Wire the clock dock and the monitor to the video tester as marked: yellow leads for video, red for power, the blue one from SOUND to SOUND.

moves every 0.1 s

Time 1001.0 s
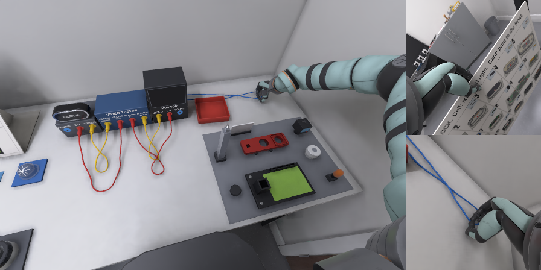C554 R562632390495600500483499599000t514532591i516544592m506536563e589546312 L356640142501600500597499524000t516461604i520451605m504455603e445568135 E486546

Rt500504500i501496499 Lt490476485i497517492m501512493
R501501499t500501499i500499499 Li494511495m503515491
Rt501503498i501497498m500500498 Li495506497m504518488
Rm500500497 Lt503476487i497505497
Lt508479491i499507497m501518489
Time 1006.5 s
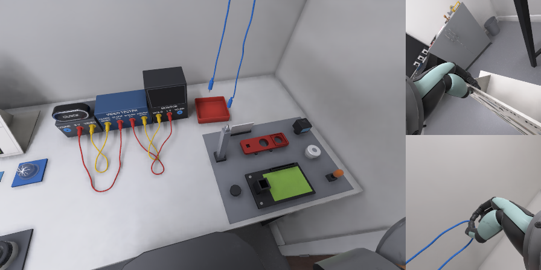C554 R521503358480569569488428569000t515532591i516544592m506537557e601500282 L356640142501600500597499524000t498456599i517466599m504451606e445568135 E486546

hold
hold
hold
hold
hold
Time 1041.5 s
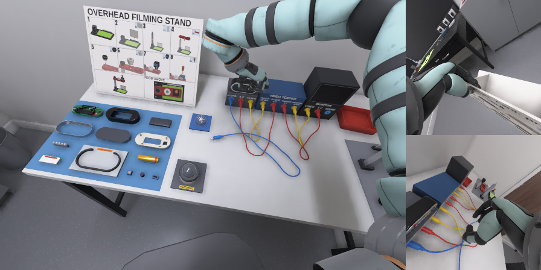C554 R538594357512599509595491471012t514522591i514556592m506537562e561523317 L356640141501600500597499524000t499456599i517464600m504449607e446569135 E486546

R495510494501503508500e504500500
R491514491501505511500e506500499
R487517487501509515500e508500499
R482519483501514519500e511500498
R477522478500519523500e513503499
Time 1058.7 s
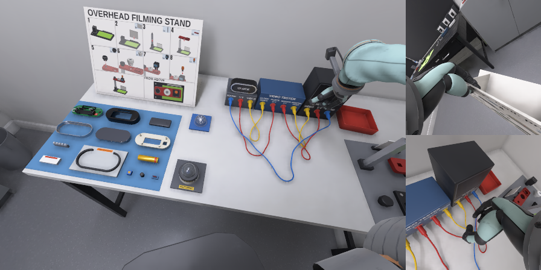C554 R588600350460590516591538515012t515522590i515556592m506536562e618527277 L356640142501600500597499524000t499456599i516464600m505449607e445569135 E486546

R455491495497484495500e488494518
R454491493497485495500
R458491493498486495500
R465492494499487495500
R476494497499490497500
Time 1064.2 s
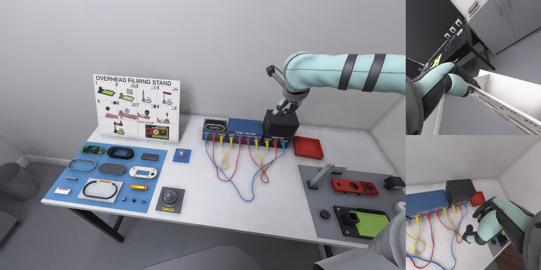C547 R561600362467594501587530539012t515522590i515556592m506536562e606534302 L352645158501600500597499524000t499456599i516464600m505449607e443581144 E486546

B495486497
B495485497
B495485498
B494485498
B494485497
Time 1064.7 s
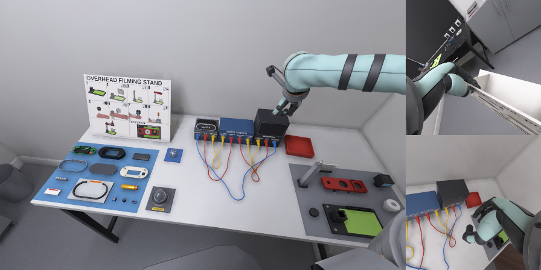C547 R561600362467594501587530539012t515522590i515556592m506536562e606534301 L352645158501600500597499524000t499456599i516464600m505449607e443580144 E486546

B494484497
B494484497
B494484497
B494484497
B494484497
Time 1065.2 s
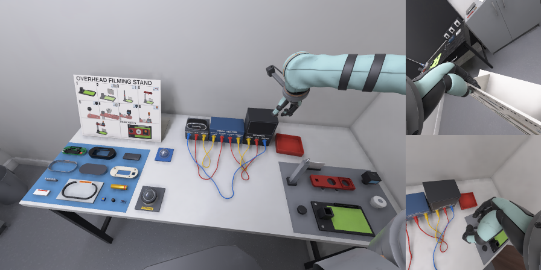C547 R561600362467594501587530539012t515522590i515556592m506536562e605534302 L352645158501600500597499524000t499456599i516464600m505449607e442581144 E486546

B494484497
B494484497
B494484497
B495484497
B495484497
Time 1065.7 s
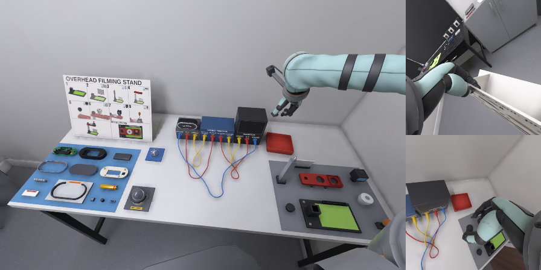C547 R561600363467594501587530539012t515522590i515556592m506536562e606534302 L352645158501600500597499524000t499456599i516464600m505449607e443581145 E486546

B494484497
B494484497
B494484497
B494485497
B495485497
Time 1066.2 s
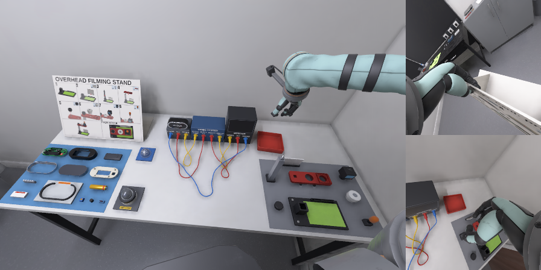C547 R561600363467594501587530539012t515522590i515556592m506536562e605534302 L352645158501600500597499524000t499456599i516464600m505449607e442581144 E486546

B495486497
B495486497
B495486497
B495486498
B495487498
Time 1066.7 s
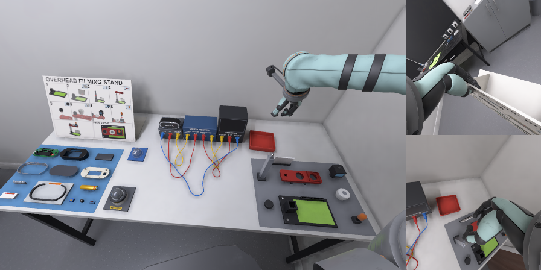C547 R561600362467594501587530539012t515522590i515556592m506536562e605534302 L352645158501600500597499524000t499456599i516464600m505449607e442581144 E486546

B495488498
B496488498
B496489498
B496490498
B496490498
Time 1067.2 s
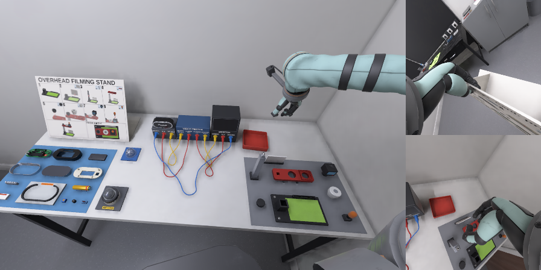C547 R561600362467594501587530539012t515522590i515556592m506536562e605534302 L352645158501600500597499524000t499456599i516464600m505449607e442581144 E486546

B497490498
B497491498
B497492498
B497492498
B497493499
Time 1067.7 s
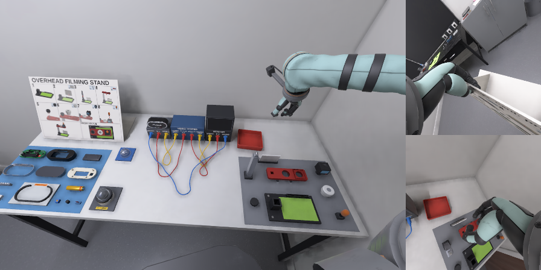C547 R561600362467594501587530539012t515522590i515556592m506536562e606534302 L352645158501600500597499524000t499456599i516464600m505449607e442581144 E486546

B498494499
B498495499
B498495499
B499496499
B499497499
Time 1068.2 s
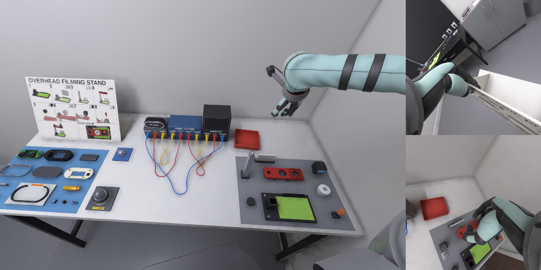C547 R561600363467594501587530539012t515522590i515556592m506536562e606534302 L352645158501600500597499524000t499456599i516464600m505449607e443581144 E486546

B499498500
B499498500
hold
hold
hold
hold
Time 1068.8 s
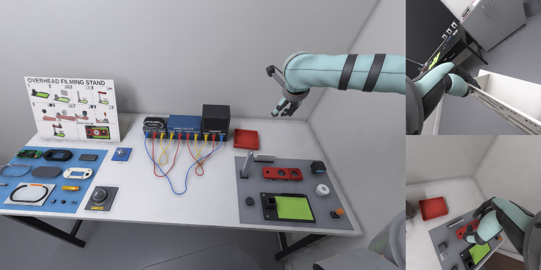C547 R561600363467594501587530539012t515522590i515556592m506536562e606534302 L352645158501600500597499524000t499456599i516464600m505449607e443581144 E486546

Le504510505
Le509527514
Le511538522
L500498501e509542527
Le505541530
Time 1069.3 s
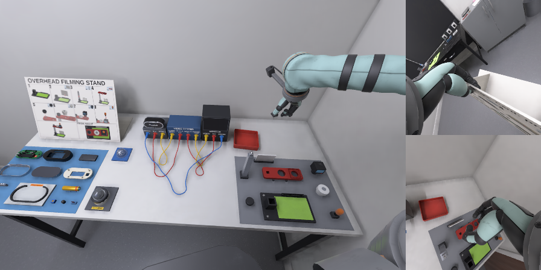C547 R561601363467594501587530539012t515522590i515556592m506536562e606535302 L352645158501600501597499524000t499455599i516464600m505449607e447595153 E486546

L500498502e502534527
L499495506e499516513
L498492510499501500500e497501501
L497490513e496497498
L496488516500502500500e494499499
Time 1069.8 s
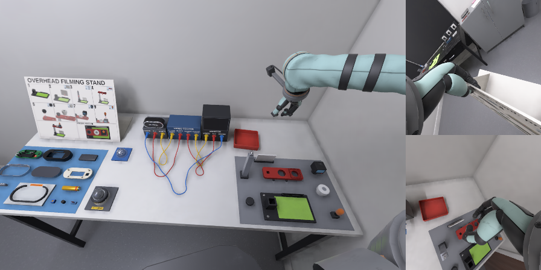C547 R561600363467594501587530539012t515522590i515556592m506536562e606534302 L351642161501600500597499523000t499455599i516464600m505449607e446603159 E486546

L495485521500503500500e491500499
L493481527500503500500
L491478535500504500500
L490475540500504500500
L489473542500504500500
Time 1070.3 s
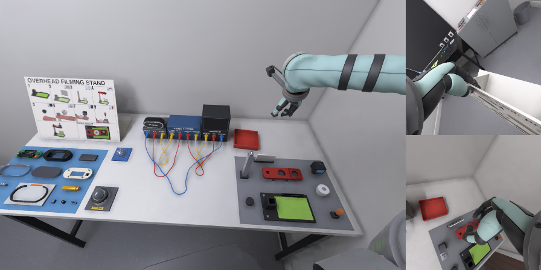C547 R561601363467594501587530539012t515522590i515556592m506536562e606534302 L347632178501600500599499517000t499455599i516464600m505449607e438603159 E486546

L489472543500505500500
L489471542500505500500
L489471541500505499500
L489472541500505499500
L490472541500505500500
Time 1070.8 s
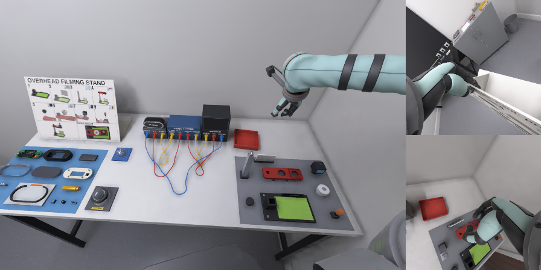C547 R561601363467594501587530539012t515522590i515556592m506536562e606534302 L342619199501600499600499509000t499455599i516464601m505449607e418601160 E486546

L491473542500505500500e459492512
L493473542500505500500
L496473543500506500500
L498473543501506500500
L500473543501507500500
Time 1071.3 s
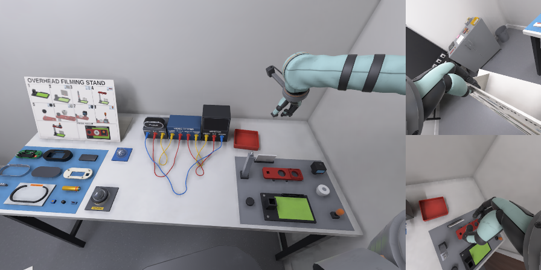C547 R561601362467594501587530539012t515522590i515556592m506536562e606534301 L338606222501600499600499499000t499455599i516464601m505449607e396593167 E486546

L503474543500507500500
L505476544500507500500e466477521
L507478545500508500500
L509478546501508500500
L512478545501509500500
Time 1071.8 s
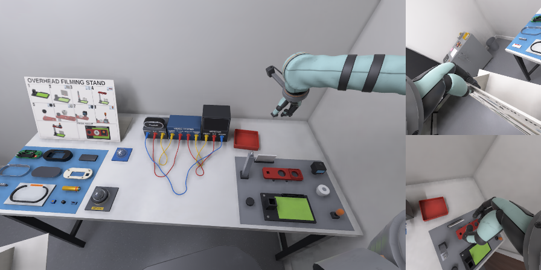C547 R561601362467594501587530539012t515522590i515556592m506536562e606535301 L340594247501600498599499485000t499455599i516464601m505449607e377579179 E486546

L514478545501509500500
L516480544501509500500e478472530
L518481543501510500500e482474531
L520482543501510500500e485471532
L521482543501510500500e488466532
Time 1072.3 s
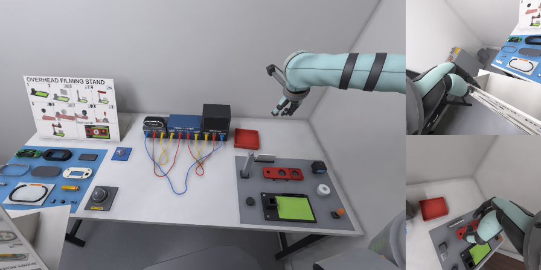C547 R561600362467594501587530539012t515522590i515556592m506536562e607534301 L349583274500600498594499467000t499455599i516464601m505449607e366561195 E486546

L523484542501510499500e491464532
L524484542501510499500e494462533
L525485541501510499500e496471535
L527484539501509500500e496492540
L531487539502508500500
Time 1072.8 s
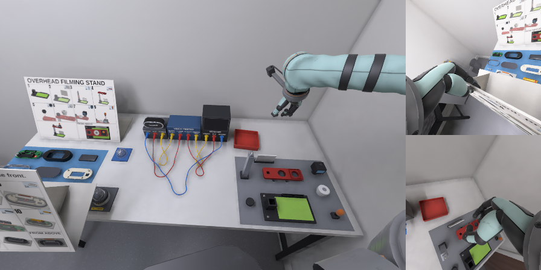C547 R561600362467594501587530539012t515522590i515556592m506536562e606534301 L361576296500600497588498452000t500455599i516464601m505449607e362545215 E486546

L535488538502508499500
L537487536501508499500
L540488532500507500500
L543489528501506500500
L545491525501505500500e512501544
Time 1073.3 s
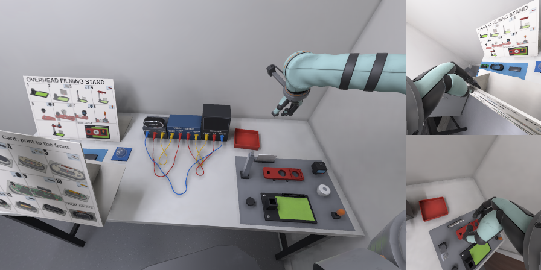C547 R561600362467595501587530539012t515522590i515556592m506536562e607534300 L379571314500600498581498442000t500455599i516464600m505449607e364549240 E486546

L546493522501504500500
L547494518501503500500
L547495514500502500500e516479532
Re499498501 L547497510e518472529
L548497507e520470527
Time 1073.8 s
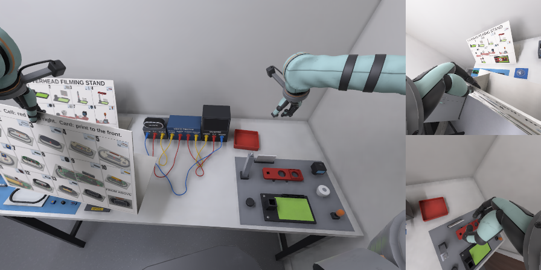C547 R561601362467594501587530539012t515522590i515556592m506536562e606534300 L407570325500600498578499437000t500455599i516464600m505449607e373541260 E486546

L549498505e524470527
L550498504e528470527
L550500503500499499500e531473526
L549499504e536472525
L549501505500499499500e539477525
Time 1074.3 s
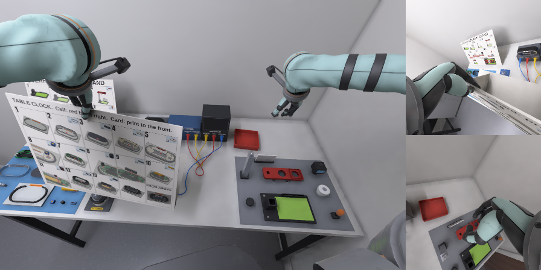C547 R561601362467594501587530539012t515522590i515556592m506536562e606534300 L434570328500600498579499438000t500455599i516464600m505450607e389524275 E486546

L549500505e543479523
L548500505500498500500e546479520
L548501505500497500500e550478516
L548502506501497499500e554477512
L546506506501497499500e555483509
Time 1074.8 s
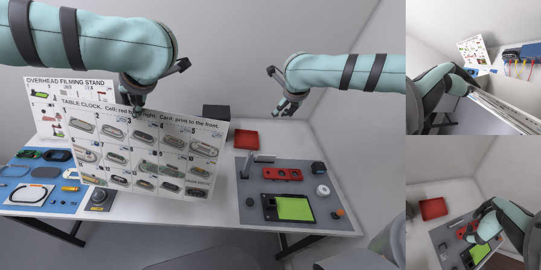C547 R561601362467594501587530539012t515522590i515556592m506536562e606534300 L461573332500600498582499442000t500455599i516464601m505450607e416512285 E486546

L539508506500496499500e549491507
L530509506500495499500e542497505
L519509505501494499500e531501504
L510510504501494500500e523504503
L504508503500495500500e517503501
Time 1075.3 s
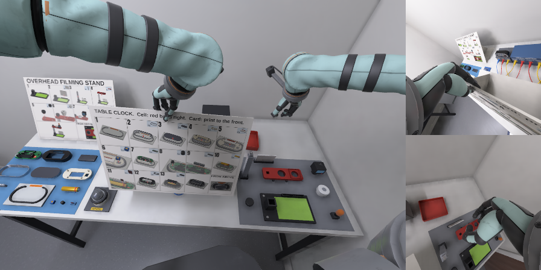C547 R560601362467594501587530539012t515522590i515556592m506536562e605534300 L475578336500600499587499450000t500455599i516464600m505450607e437509287 E486546

L500507501500496499500e511502501
L499503500
L499498499501499500500
L499498498
hold
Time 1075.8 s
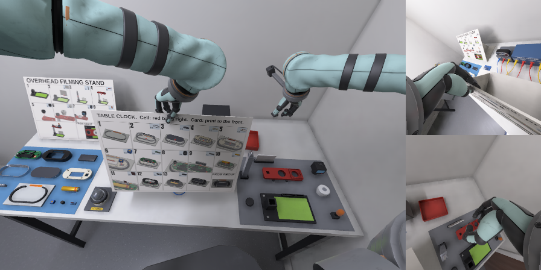C547 R560601362467594501587530539012t515522590i515556592m506536562e606534300 L476581337501600499589499455000t500455599i516464601m505449607e440509287 E486546

hold
hold
L498498498
L497498497
hold
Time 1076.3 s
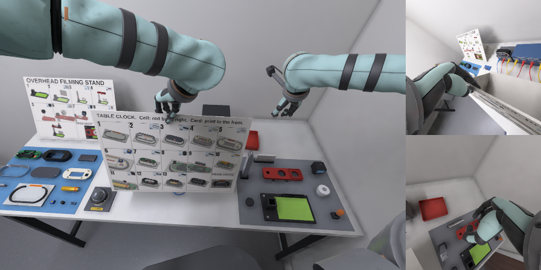C547 R560601362467594501587530539012t515522590i515556592m506536562e606534300 L476581337501600499589499455000t500455599i516464600m505449607e439509287 E486546

L499497498
hold
hold
L500505498
L500514498
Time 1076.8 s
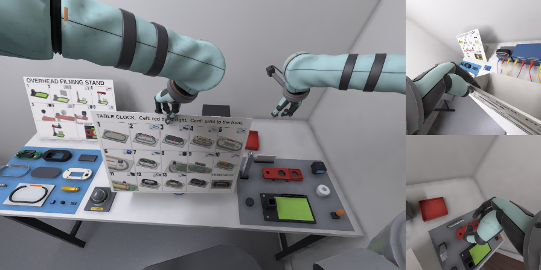C547 R560601362467594501587530539012t515522590i515556592m506536562e606534300 L476582337501600499589499455000t500455599i516464601m505450607e439510288 E486546

L501519498
L501520498e507510505
L501519497e510507503
L500517497500501500500e508507503
L499514497
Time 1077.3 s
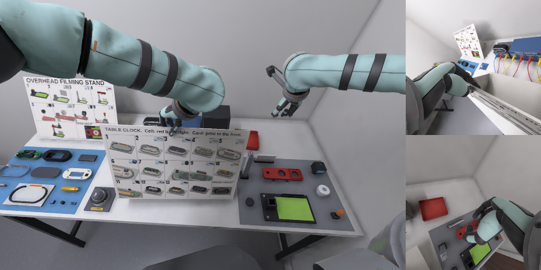C547 R560601362467594501587530539012t515522590i515556592m506536562e606534300 L477594337501600499589499454000t500455599i516464601m505450607e443514290 E486546

L499510498
L497507502498500499500
L495505507497500499500
L493504510497500498500
L493504510496500498500
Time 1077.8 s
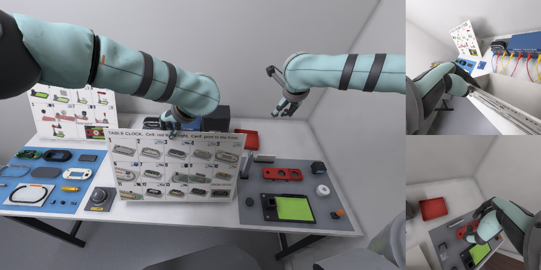C547 R560601362467594501587530539012t515522590i515556592m506536562e606534300 L475599339502600495589496454000t500455599i516464601m505450607e442519292 E486546

L493505509496501498500
L493505509496501497500
L493506510496500497500
L493506510496500498500
L494506510496501498500
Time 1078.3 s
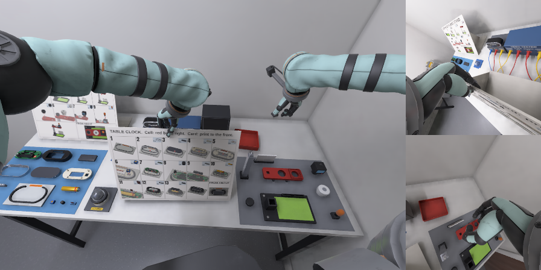C547 R560601362467594501587530539012t515522590i515556592m506536562e606534300 L472604345507599487588488454000t500455599i516464601m505449607e439527294 E486546

L495506510496501498500
L495506509497500498500
L495505506497500498500e498517504
L496502502e498513503
hold
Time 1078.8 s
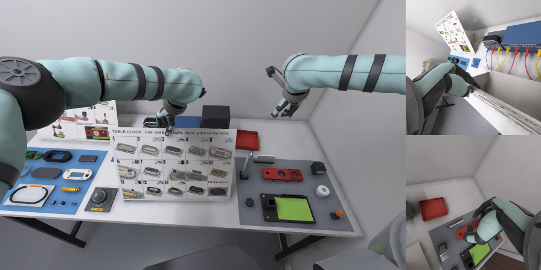C547 R560601362467594501587530539012t515522590i515556592m506536562e606534300 L470608350510598481587482455000t500455599i516464600m505449607e438534296 E486546

hold
hold
hold
hold
hold
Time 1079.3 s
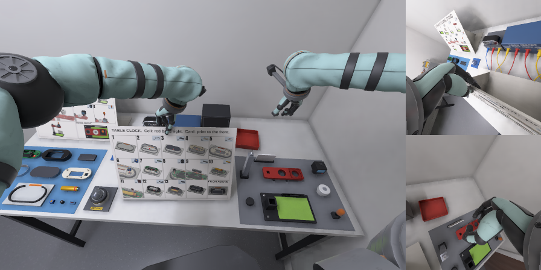C547 R561600361467594501587530539012t515522590i515556592m506536562e606534300 L470607350510598481587482454000t500455599i516464600m505449607e438533296 E486546

hold
L499498500499500500500
L500500502498500500500
L500501503498500500500
L499501503498500500500
L499501503498500500500
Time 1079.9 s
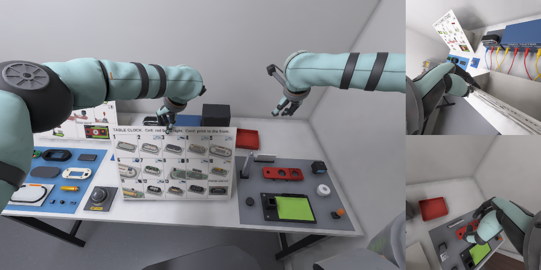C547 R561600362467594501587530539012t515522590i515556592m506536562e606534300 L470608351510597478587481455000t500455599i516464600m505449607e440536296 E486546

L499502503498500500500
L499502503498500500500
L500502503498500500500
L499498496500500500500
hold
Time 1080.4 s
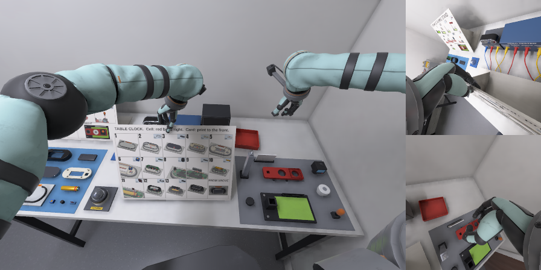C547 R561600362467594501587530539012t515522590i515556592m506536562e606534300 L470608353510596475587480456000t500455599i516464600m505449607e442539297 E486546

L499498497
hold
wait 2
L500499498t511490497i500498501m499509496
Lt510509504i501484505m499495499
Lt508531506i501467506m499483500
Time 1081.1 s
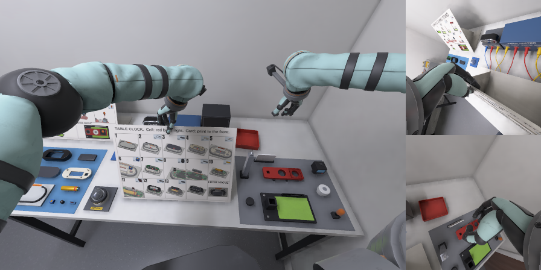C547 R561600362467594501587530539012t515522590i515556592m506536562e606534300 L470608353510596476587480456000t500459601i517455604m504447606e442538297 E486546

Lt510536505i501466503m499479499
Lt507532501i501476500m499482498
Lt508523499m500488499
Lt505511499m500495499
Lt503503500m500498500
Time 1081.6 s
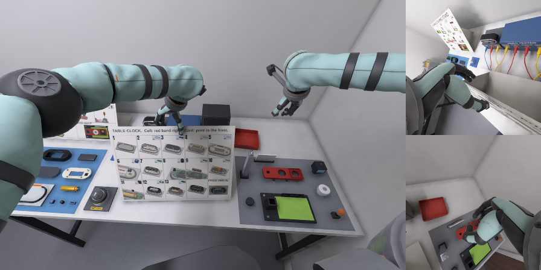C547 R561600362467594501587530539012t515522590i515556592m506536562e606534300 L470609353510596475587480456060t513498604i518425605m504425605e442538297 E486546

L499499498501504500500t500499500
L500499497501512500500
L501498496500517500500
L500498497500518500500
L500498497500518499500
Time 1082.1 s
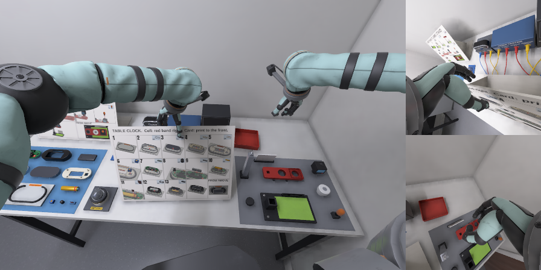C547 R561600362467594501587530539012t515522590i515556592m506536562e606534300 L471609352504597475575480437059t513497604i518425605m503425605e437537297 E486546

L500498496500518499500
L500498496500518500500
L500496497500518500500
L499491498500515500500
L500485499500510500500
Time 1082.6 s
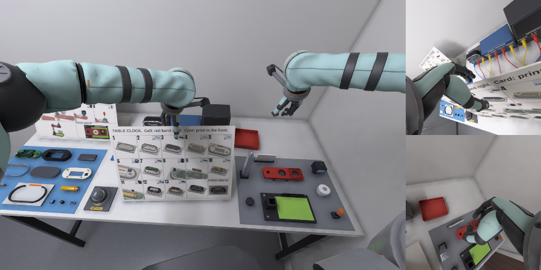C547 R561600362467594501587530539012t515522590i515556592m506536562e606534300 L471606351495597475549480415059t513497604i518425605m503425605e430535296 E486546

L500478501500508500500
L500471501500509500500
L496466497500511500500
L489463491500512500500
L481464484500512500500
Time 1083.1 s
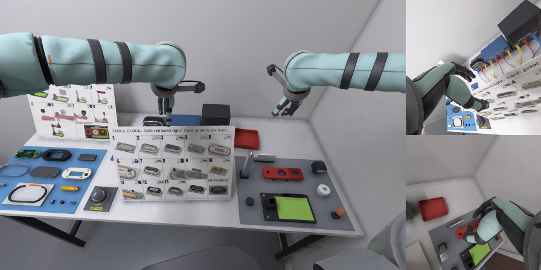C547 R560600361467594501587530539012t515522590i515556592m506536562e606534300 L468590350490597477532481407059t513497604i518425605m503425605e423527293 E486546

L476468477499512500500
L474473473499511500500
L474473472499510500500
L476475474499509500500
L480479478499508500500
